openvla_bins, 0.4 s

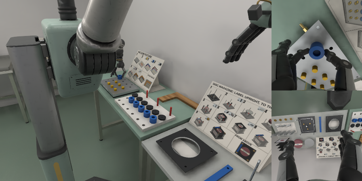R 311 -67 414, -1 90 45, -50 -39 77, 126, tips 0 -75 145, 23 74 147, 0 74 147, -23 74 147. L -151 -142 1578, -2 89 45, 97 13 -23, 37, tips 0 28 144, 23 -77 145, 0 -26 146, -23 -78 145. Base. Camera 622, 1 -89 -45

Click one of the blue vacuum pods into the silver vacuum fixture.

128 128 127 128 128 128 255 128 128 128 128 128 128 128 128 128 128 128 128 128 131 129 128 128 128 45 128 128 128 128 128 128 128 128 128 128 128 128 128 128 128
